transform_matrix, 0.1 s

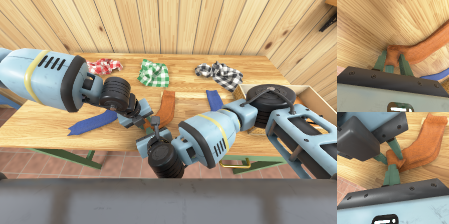R 404 79 823, 70 36 -62, 45 -89 0, 0. L 439 95 820, 11 -22 -97, 44 -86 25, 35. Base. Head 0 55. Camera 205 0 1242, 57 0 -82, 0 -100 0
right matrix: 0.552 0.454 0.699 0.404 0.278 -0.891 0.359 0.079 0.786 -0.004 -0.618 0.823; gripper: 0.000
left matrix: 0.890 0.443 0.110 0.439 0.457 -0.862 -0.220 0.095 -0.002 0.246 -0.969 0.820; gripper: 0.035
base: 0.000 0.000 0.000
head: 0.001 0.960

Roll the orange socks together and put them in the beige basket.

right matrix: 0.553 0.454 0.699 0.403 0.278 -0.891 0.359 0.079 0.785 -0.004 -0.619 0.823
left matrix: 0.890 0.445 0.101 0.439 0.457 -0.867 -0.201 0.094 -0.002 0.225 -0.974 0.820; gripper: 0.037
